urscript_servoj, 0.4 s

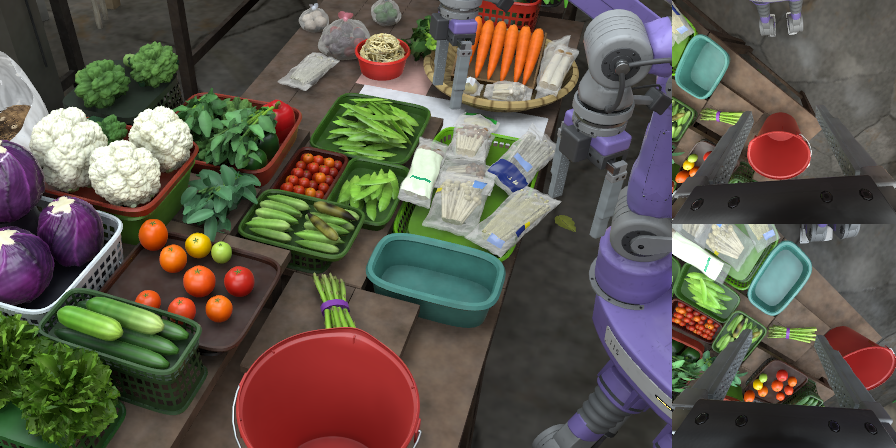R joints 44 -4 53 12 83 -33, 281 -390 459, 10 6 -99, 19 98 8, 80. L joints -32 5 40 -4 84 32, 310 -2 501, 0 0 -100, 0 100 0, 80. Torso joints 293. Camera 911 583 1179, -29 -68 -67, -91 41 -2
servoj([0.7627, -0.0686, 0.9208, 0.2034, 1.4451, -0.5806]) # right
rq_move(0) # right
servoj([-0.5577, 0.0926, 0.6995, -0.0669, 1.4598, 0.5610]) # left
rq_move(0) # left
set_torso([0.293])

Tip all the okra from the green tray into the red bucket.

servoj([0.8599, -0.0374, 1.2151, 0.2998, 1.4255, -0.5146]) # right
rq_move(130) # right
servoj([-0.4649, -0.0682, 0.7227, -0.0583, 1.4553, 0.4683]) # left
